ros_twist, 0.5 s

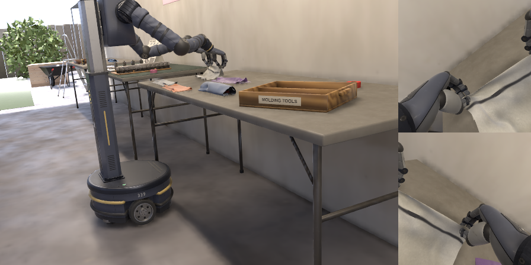R 649 -113 873, 14 6 -99, 99 -9 13, 0, tips 16 44 122, 21 58 125, 4 57 124, -12 53 121, -28 56 110. L 669 91 873, 14 -9 -99, -98 10 -14, 0, tips 17 -42 122, 21 -58 125, 4 -57 124, -13 -54 122, -28 -55 109. Base. Camera -506 -2321 1086, 39 89 -25, 90 -42 -8

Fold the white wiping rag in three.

right_twist: {linear: {x: -0.022, y: -0.001, z: 0.022}, angular: {x: 0.00, y: -0.05, z: -0.02}}
right_gripper: {position: 0.000}
right_thumb: {thumb_x: 0.000, thumb_y: 0.000, thumb_z: 0.000}
right_index: {index_x: 0.000, index_y: 0.000, index_z: 0.000}
right_middle: {middle_x: 0.000, middle_y: 0.000, middle_z: 0.000}
right_ring: {ring_x: 0.000, ring_y: 0.000, ring_z: 0.000}
right_little: {little_x: 0.000, little_y: 0.000, little_z: 0.000}
left_twist: {linear: {x: -0.013, y: 0.001, z: 0.024}, angular: {x: 0.01, y: -0.02, z: 0.02}}
left_gripper: {position: 0.000}
left_thumb: {thumb_x: 0.000, thumb_y: 0.000, thumb_z: 0.000}
left_index: {index_x: 0.000, index_y: 0.000, index_z: 0.000}
left_middle: {middle_x: 0.000, middle_y: 0.000, middle_z: 0.000}
left_ring: {ring_x: 0.000, ring_y: 0.000, ring_z: 0.000}
left_little: {little_x: 0.000, little_y: 0.000, little_z: 0.000}
cmd_vel: {linear: {x: 0.000, y: 0.000}, angular: {z: 0.000}}
